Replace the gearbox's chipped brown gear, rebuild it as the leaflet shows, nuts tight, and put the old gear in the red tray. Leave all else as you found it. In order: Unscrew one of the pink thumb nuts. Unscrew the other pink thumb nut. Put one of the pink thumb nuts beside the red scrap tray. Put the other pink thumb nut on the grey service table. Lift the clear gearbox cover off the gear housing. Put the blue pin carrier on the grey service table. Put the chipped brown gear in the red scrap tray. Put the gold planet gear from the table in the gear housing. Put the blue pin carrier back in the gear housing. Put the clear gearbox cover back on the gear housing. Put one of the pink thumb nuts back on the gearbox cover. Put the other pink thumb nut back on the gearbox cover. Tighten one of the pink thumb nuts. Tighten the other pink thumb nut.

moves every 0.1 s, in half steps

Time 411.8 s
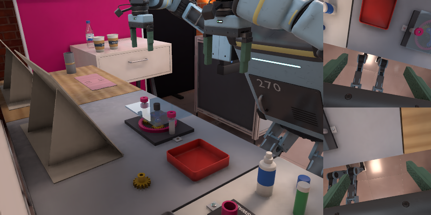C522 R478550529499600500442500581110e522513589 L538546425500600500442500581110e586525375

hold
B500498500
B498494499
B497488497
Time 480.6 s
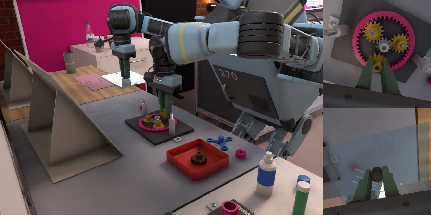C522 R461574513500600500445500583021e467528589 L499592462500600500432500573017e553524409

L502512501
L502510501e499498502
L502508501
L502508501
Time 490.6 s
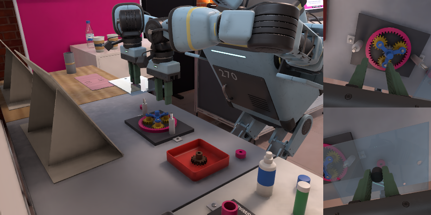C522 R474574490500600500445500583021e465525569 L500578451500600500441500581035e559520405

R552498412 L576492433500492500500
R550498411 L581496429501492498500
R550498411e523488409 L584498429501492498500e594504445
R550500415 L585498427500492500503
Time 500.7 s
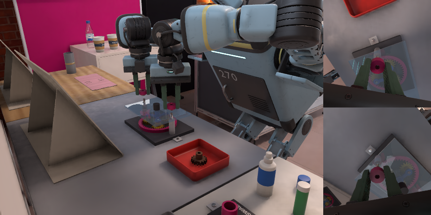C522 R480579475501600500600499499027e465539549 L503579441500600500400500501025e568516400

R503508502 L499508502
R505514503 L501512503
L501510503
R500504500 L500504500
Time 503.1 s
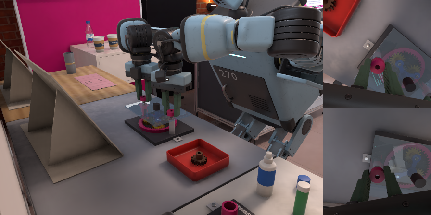C522 R481585475501600500578499437027e465538550 L504584441500600500422500563025e567522397

R501506498500612500500e500490500 L501504498500612500500
R501506498500614500500 L501502498500614500500e499518494
R501506498500614500500 L501502498500614500500
R501506498500614500500 L501502498500614500500e499516494
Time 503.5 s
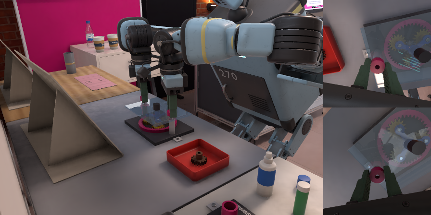C522 R481585474500600499504499400027e465536550 L504584440500600500496500600025e567526396

R501506498501616498500 L501502498500616500500
R501506498501616498500e503490499 L501502498500616500500e501516496
R501506498500616500500 L501502498500614500500
R501506498500614500500 L500502500500612500500e497514498
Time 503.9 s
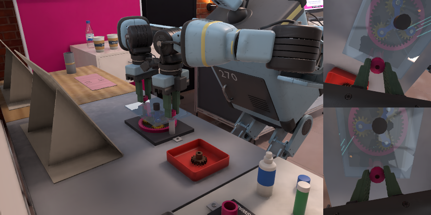C522 R481585474500600499426499433027e465533550 L504584440500600500574500567025e567530395

R501504498501610498500 L500504500500608500500
R500504500501608498500 L500504500500608500500
R500504500500610500500 L500504500500610500500e498512499
R502504501500612500500 L500504500500612500500
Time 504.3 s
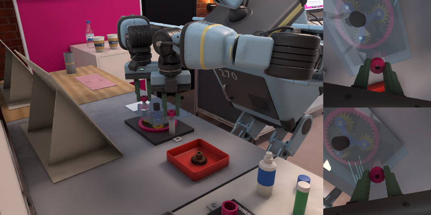C522 R480585474499600499401499511027e466531550 L503584440500600500600500490025e566533395

R502504501499612497500 L499504502500612500500
R502504501501614498500 L499504502500614500500e498510499
R502504501501616498500 L499502502500616500500
R503504499498616499500 L499502502500616500500
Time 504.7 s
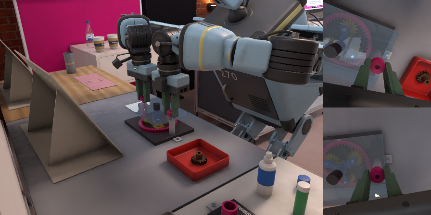C522 R480585475499600500444500583027e466530550 L503584440500600500557500418025e565535395

R503504499500618500500e503484502 L501502503500618500500e498510499
R502504501499614497500 L501502503500614500500
R502504501498600499500 L501502503500600500500
R502504501500578500500e504486501 L502502501500578500500e500504500
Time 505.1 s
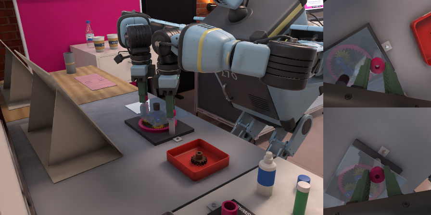C522 R480585475499600500523500597027e467527551 L503585441500600500477500403025e564538395

R503504499500544500500 L502502501500542500500
L500502500500514500500
hold
hold
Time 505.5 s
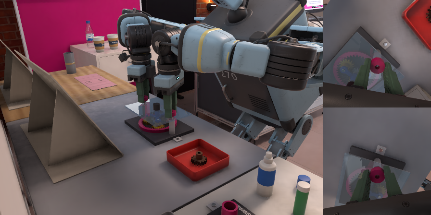C522 R480585475500600500542500591027e467525551 L503585441500600500458500409025e564537395

R500500500500500500500
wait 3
R501502498500496500514 L501502498500496500515
R503504499500486500508 L501502498500486500509
R503502499500456500500 L501502498500454500500
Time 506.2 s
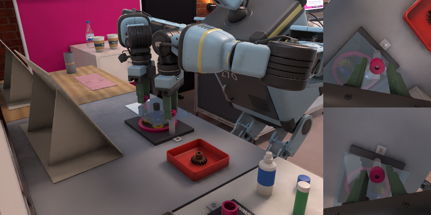C522 R481585475500600500538500593035e467526551 L503585441500600500462500407036e565538395

R501500498500422500500 L502500501500422500500
R500500500500400500500e497512501 L502500501500400500500e501488498
R500500500500392500500 L500498500500392500500
R500500500500386500500 L501498498500386500500e502486501
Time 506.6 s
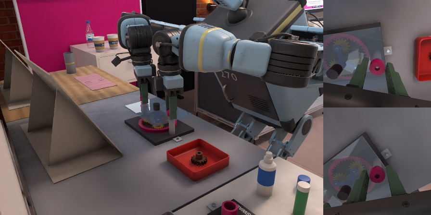C522 R481585475500600500480500598035e466529550 L503585441500600500521500402034e565536395

R500500500500384500500 L501500498500384500500
R500500500500382500500 L500502500500382500500e504488501
R500502500500382500500e497516501 L502504501500382500500
R499498502500382500500 L500496500500382500500
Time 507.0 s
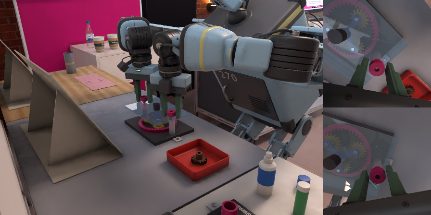C522 R481586475500600500407500536035e466533550 L503585440500600500594500465034e566533395

R500496500499382502500 L498494499500382500500
R500504500500384500500e498512499 L500502500501382498500e502490501
R500500500500384500500 L500500500500384500500
R500500500500384500500 L500498500500386500500e503484502
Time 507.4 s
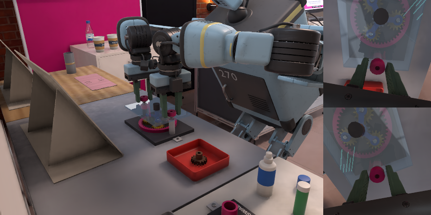C522 R481585474501600499414500450035e465535550 L503585440500600500586500551034e566530395

R500502500500386500500 L500500500500386500500
R500500500499388502500e498506499 L500500500500388500500e502484504
R500500500499388502500 L500500500500388500500
R500498500500388500500 L500500500500388500500e501482506
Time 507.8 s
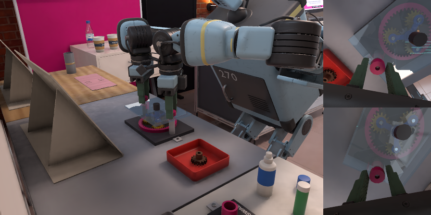C522 R481585474501600499482499402035e465537550 L504585440500600500517500599034e567527396

R500500500500388500500 L499500502500388500500
R500500500500388500500e499506502 L500500500500388500500
R500502500500388500500 L500500500500388500500
R498500499499398502500 L500498500502398501500e504480505
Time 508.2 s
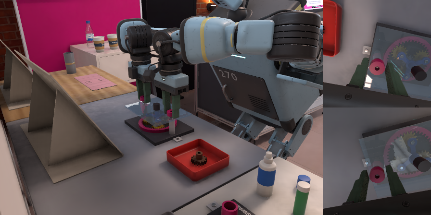C522 R481585475501600500563500422035e465539550 L503585441500600500437500578034e567523397

R500500500500416500500 L500500500502416501500
R500500500500444500479 L502500501500444500480
R500500500500472500500 L503500499501472498500
R500500500500508500500e501490503 L500500500500510500500
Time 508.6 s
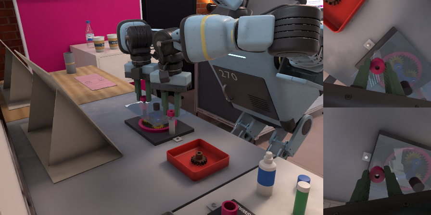C522 R481585475501600500590500457027e464541549 L504585441500600501409500542026e567521398

R500500500500552500500 L501500498500552500500
R500500500500586500500 L501500498500584500500
R502500501500604500500 L500500500500602500500e498514496
R502500501500610500500 L500500500500612500500
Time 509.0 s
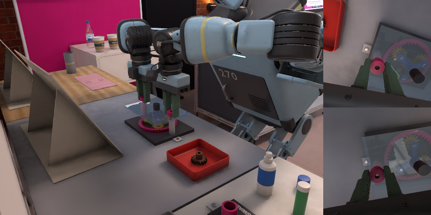C522 R481585475501600500553500415027e465539550 L504585441500600500446500584025e567524397

R502500501500612500500e501488503 L500500500500612500500
R501500498500612500500 L500500500500612500500e497514498
R501500498500614500500 L500500500500616500500
R500500500500616500500e502490501 L500500500500616500500
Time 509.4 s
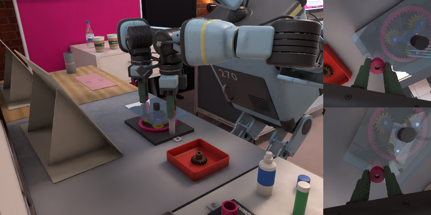C522 R481585474500600500470500405027e465537550 L504585440500600500530500596025e566528396

R500500500500614500500 L500500500500614500500
R500500500500614500500e502488501 L500500500500614500500e499512497
R500500500500616500500 L499500502500616500500
R501500498500616500500e502490501 L501500503500618500500
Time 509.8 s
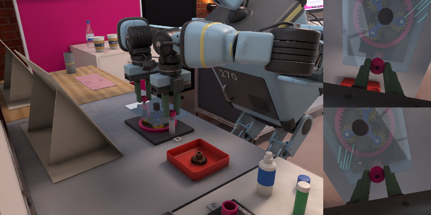C522 R480585474500600499412500452027e465535550 L503585440500600500587500549025e566531395

R501500498500618500500 L501500503500618500500
R501500498498618499500e503484502 L501500503500618500500e499510497
R501500498498618499500 L501500503500618500500
R503500499500618500500 L502500504500618500500e498510499
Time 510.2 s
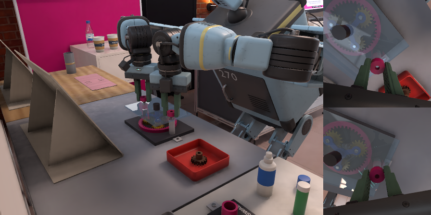C522 R480585475499600500413500548027e466532550 L503585440500600499588500452025e565534395

R503500499500618500500 L502500504500618500500
R503500499498618499500e503484502 L503502502500618500500e498510499
R503500499500618500500 L503502502500618500500
R501500498500614500500e504484501 L503502502500614500500
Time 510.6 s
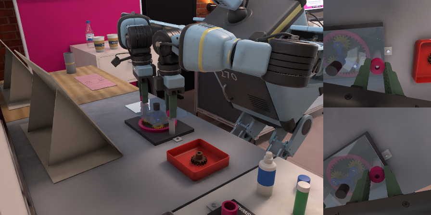C522 R480585475499600500484500599027e466528550 L503585440499600500517500401025e565537395

R501500498498602499500 L503500502500604500500e500506500
R501500498500580500500 L504500501500582500500
R501500498500544500500 L504500501500544500500
hold
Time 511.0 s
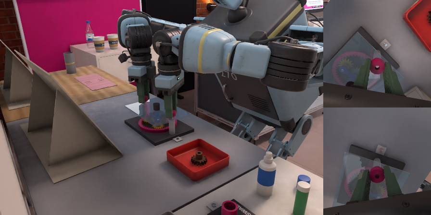C522 R481585475500600500541500591027e467526550 L503585441499600500459500409025e565538394

hold
L500500500500500500500
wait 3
R501500498
R501500498498498499514 L503500499500498500514
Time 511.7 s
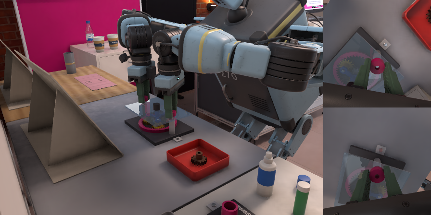C522 R481585475500600501542500591027e467526550 L503585441499600500459500409025e565538395

R503500499498496499507 L503500499500496500509
R502500501500472500500 L501500498500474500500
R500500500500436500500 L500500500500436500500
R499500502500408500500e497512501 L500500500500406500500e500490500
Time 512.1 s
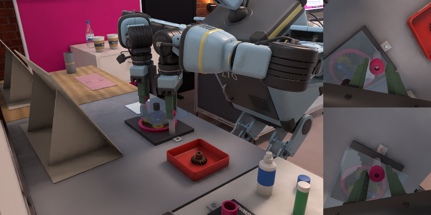C522 R481585475500600500519500598034e467528550 L503585441499600500482500402034e565538394

R499500502500392500500 L500500500500392500500
R500498500500384500500 L500498500500386500500
R500500500500382500500e497512498 L500498500500382500500e503486502
R498502499500384500500 L500500500500384500500
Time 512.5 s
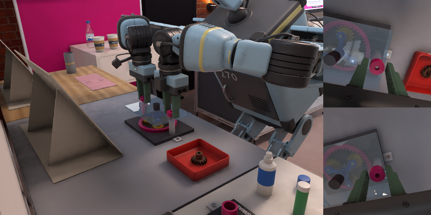C522 R481585475500600500447500585034e466531550 L503585440499600500553500415034e565535395

R500500500499386502500 L500500500500386500500e501486503
R500502500500388500500e497512501 L500502500500386500500
R500500500500388500500 L497500501500388500500
R500498500500386500500 L499500502500388500500
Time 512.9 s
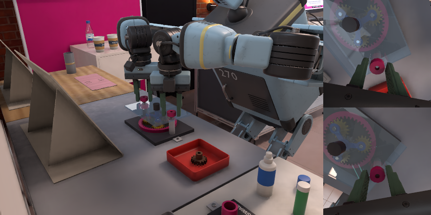C522 R481585474500600499400500504034e465533550 L503585440500600499600500497034e565532395

R500502500500384500500e498510499 L500502500501386498500e502492501
R498500499499384502500 L500500500500382500500
R500500500499384502500 L500498500500382500500e503484502
R502500501500384500500 L500500500500384500500
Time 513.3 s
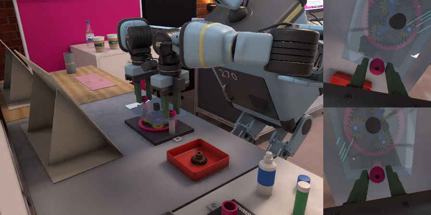C522 R481585474500600499434500425034e465536550 L503585440500600500566500575034e566530396

R502500501500384500500e498506499 L500500500500386500500e503482502
R500500500500386500500 L502500501500388500500
R500500500500388500500 L503498499500388500500
R500502500500388500500e498508499 L501502498500388500500e505484503
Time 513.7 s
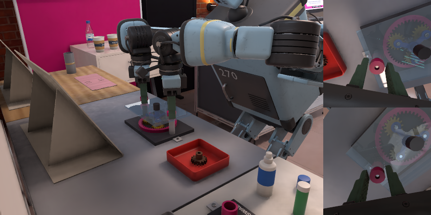C522 R481585475501600500514500401034e465539550 L504585440501600500486500599034e566527396

R498500499499388502500 L498500499500388500500
R500498500499392502500 L499498502500390500500
R500498500500408500500e500502500 L500498500500406500500e502482504
R500502500500428500480 L501502498500430500480
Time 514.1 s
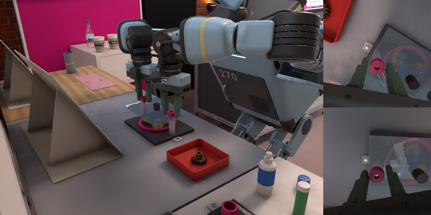C522 R481585475500600500576500435034e465540549 L503585441501600500424500565034e567523397

R500502500500458500500 L500500500500458500500
R500502500500488500500 L500502500500488500500
R501498498500532500500 L500502500500532500500
R501498498500570500500 L500502500500570500500e499510497
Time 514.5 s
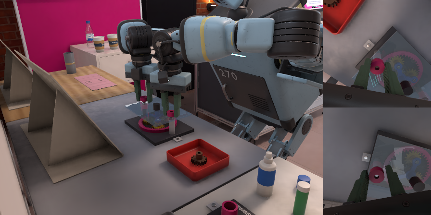C522 R481585475500600500585500448034e465540549 L503585441501600500414500552025e567523397

R500500500500594500500e501488503 L500502500500596500500
R503500499500606500500 L501502498500608500500
R503500499499612497500 L500502500500612500500
R503500499498614499500e501492503 L500502500500614500500e498516496
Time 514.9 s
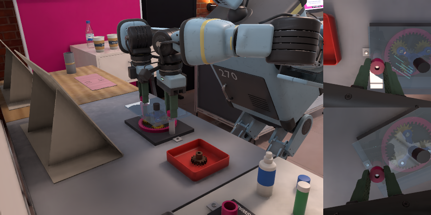C522 R481585474501600500524500403027e465539550 L503585440501600500475500597025e566527396

R503500499500614500500 L500502500500616500500
R503500499500616500500e502488501 L500502500500616500500e497516498
R503500499500616500500 L500502500500616500500
R503500499499614497500e502490501 L500502500500614500500e497514498
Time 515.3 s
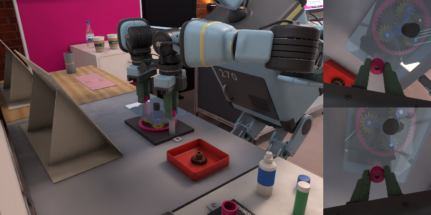C522 R481585474500600500441500420027e465536550 L503585440500600499559500581025e566530395

R503500499498612499500 L500502500500612500500
R503502499500612500500e503486499 L500502500500612500500
R503500499501614498500 L500502500500614500500e498512499
R503500499500616500500 L500502500500616500500
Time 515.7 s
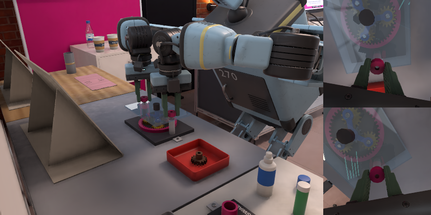C522 R480585474500600499402500482027e465534550 L503585440500600499598500519025e566533395

R503500499500616500500e502488501 L502502501500618500500e498510499
R503500499499616497500 L502502501500618500500
R503500499498618499500e503484502 L502502501500618500500
R503500499500618500500 L502502501500618500500e497508501
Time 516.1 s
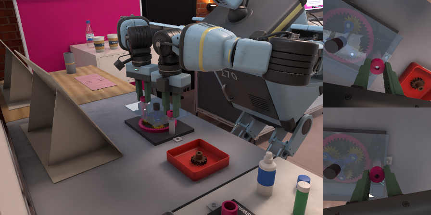C522 R480585475499600500432500573027e466531550 L503585440499600500568500427025e565536395

R503500499501616498500 L502502501500616500500
R503500499499614497500 L502502501500614500500
R503502499500608500500 L502502501500608500500e498510499
R503502499500598500500e503486502 L502502501500596500500
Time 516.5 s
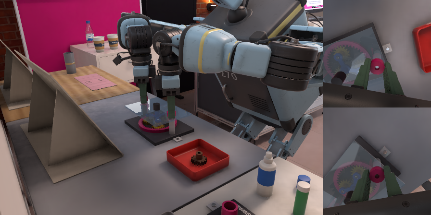C522 R480585475500600500501500600027e467528550 L503585441499600500499500400025e565538394

R503502499498570499500 L502500501500570500500
R503502499500532500500 L502500501500534500500
hold
hold
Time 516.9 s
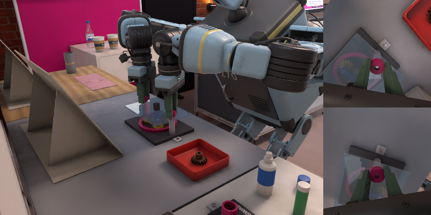C522 R481585475499600501542500591027e467527550 L503585441500600500458500409025e565538394

R500500500500500500500
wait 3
R502500501500496500514 L502502501500496500514
R502500501498488499507 L500502500500488500509
R500500500498456499500 L498500499500454500500
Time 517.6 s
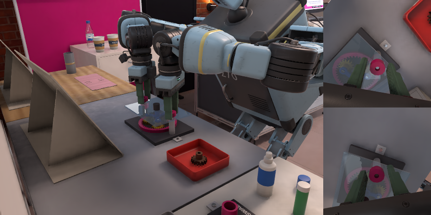C522 R481585475500600500538500592041e467527551 L503585441500600500462500408038e565538394

R500502500500420500500 L498498499500420500500
R500502500500398500500e498512496 L500500500500398500500e500488500
R500500500500386500500 L500500500500386500500
R500498500500382500500 L500498500500382500500e502488501
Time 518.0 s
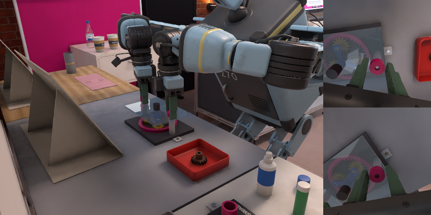C522 R481585475500600500467500595034e466530551 L503585440499600500533500406034e565537395

R500500500500382500500 L500500500500382500500
R500500500500382500500e498510499 L501500498500382500500e502486501
R500502500499384502500 L501500498500384500500
R498498499499386502500 L500500500500386500500e501486503
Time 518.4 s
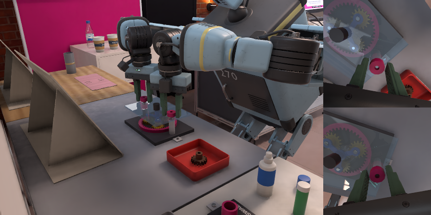C522 R481585475500600499406500534034e465533551 L503585440499600500594500467034e566534395

R500500500500386500500 L500500500500386500500
R500500500500386500500e499508497 L500500500500384500500
R500500500500384500500 L500500500501384498500e501486503
R500500500500384500500 L500498500501386498500
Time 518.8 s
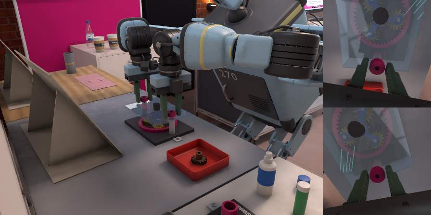C522 R481585474501600499414500449034e465535550 L503585440500600500586500551034e566532395

R500500500499386502500 L500500500500386500500e503484502
R500502500499388502500 L500502500500388500500
R500500500500388500500e499506497 L499498502500388500500
R500500500500388500500 L499498502500388500500e501482506
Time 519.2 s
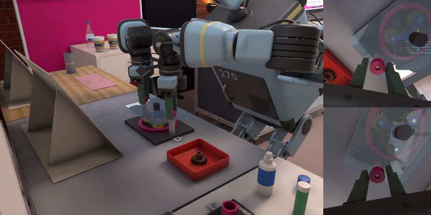C522 R481585474501600499472499404034e465538550 L503585440500600500528500596034e566529396

R500500500500388500500 L500500500500388500500
R499498502499388502500e499508502 L500500500500388500500
R500500500499388502500 L500500500500388500500
R500500500500398500500 L500500500500398500500
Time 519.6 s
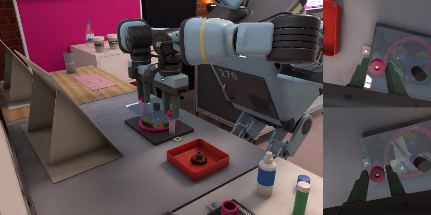C522 R481585475500600500563499422034e464540550 L503585440500600500437500577034e566525397

R500502500500418500500e500504500 L501502498500418500500e502486504
R500498500500444500480 L500498500500444500480
R502498501500470500500 L502498501500470500500
R500500500500508500500 L500500500500510500500
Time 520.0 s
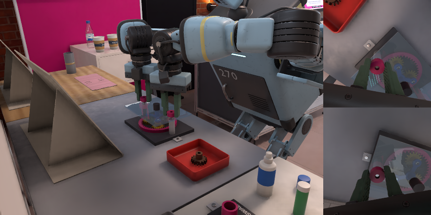C522 R481585475501600500590500457027e464540550 L503585441500600500409500542025e567522397

R501500498500554500500 L500502500500554500500
R501502498500586500500e500492500 L500502500500584500500e501514496
R501502498500602500500 L500502500500602500500
R501502498500610500500 L500502500500612500500e499516494
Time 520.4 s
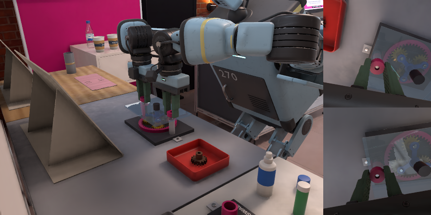C522 R481585475501600500554500416027e465539550 L503585440500600500446500584025e566526397

R500502500500612500500 L500502500500614500500
R500502500500612500500 L500502500500614500500e497514498
R500502500500614500500e500490500 L500502500500612500500
R500502500500614500500 L500502500500612500500
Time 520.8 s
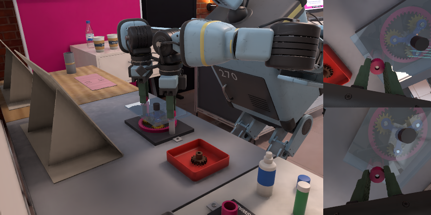C522 R481585474500600500471500404027e465537550 L503585440500600500529500596025e566529396

R500502500500614500500 L500502500500614500500e501514496
R500502500500616500500 L500502500500616500500
R499502502500616500500e501488506 L501502498500616500500
R501502503500614500500 L501502498500614500500e499512497
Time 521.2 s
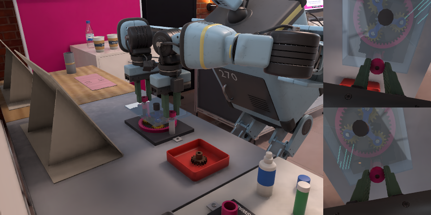C522 R481585474500600499408500461027e465535550 L503585440500600500592500539025e566532395

R501502503500612500500 L501502498500612500500
R502502501500612500500 L501502498500612500500
R502502501501614498500e501490503 L500502500500614500500e500510500
R503502502501616498500 L500502500500616500500
